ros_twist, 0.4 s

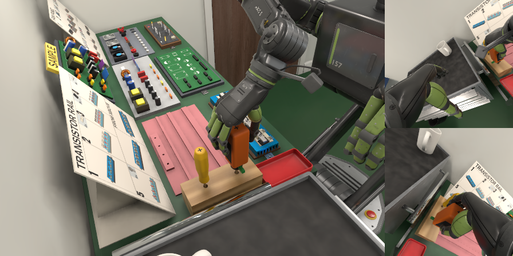R 555 79 984, 0 0 -100, 100 -7 0, 50, tips 15 17 124, 21 82 126, 4 82 125, -12 85 122, -28 87 110. L 457 289 1124, 0 0 -100, -100 0 0, 96, tips 15 12 123, 21 -106 124, 4 -106 125, -13 -107 122, -28 -104 102. Base. Camera 814 425 1431, -30 -67 -68, -87 49 -10

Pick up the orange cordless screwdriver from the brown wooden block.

right_twist: {linear: {x: 0.000, y: 0.000, z: 0.000}, angular: {x: 0.00, y: 0.00, z: 0.00}}
right_gripper: {position: 0.048}
right_thumb: {thumb_x: 0.000, thumb_y: 0.018, thumb_z: 0.000}
right_index: {index_x: 0.000, index_y: -0.014, index_z: 0.000}
right_middle: {middle_x: 0.000, middle_y: -0.014, middle_z: 0.000}
right_ring: {ring_x: 0.000, ring_y: -0.011, ring_z: 0.000}
right_little: {little_x: 0.000, little_y: -0.010, little_z: 0.000}
left_twist: {linear: {x: 0.000, y: 0.000, z: 0.000}, angular: {x: 0.00, y: 0.00, z: 0.00}}
left_gripper: {position: 0.096}
left_thumb: {thumb_x: 0.000, thumb_y: 0.000, thumb_z: 0.000}
left_index: {index_x: 0.000, index_y: 0.000, index_z: 0.000}
left_middle: {middle_x: 0.000, middle_y: 0.000, middle_z: 0.000}
left_ring: {ring_x: 0.000, ring_y: 0.000, ring_z: 0.000}
left_little: {little_x: 0.000, little_y: 0.000, little_z: 0.000}
cmd_vel: {linear: {x: 0.000, y: 0.000}, angular: {z: 0.000}}
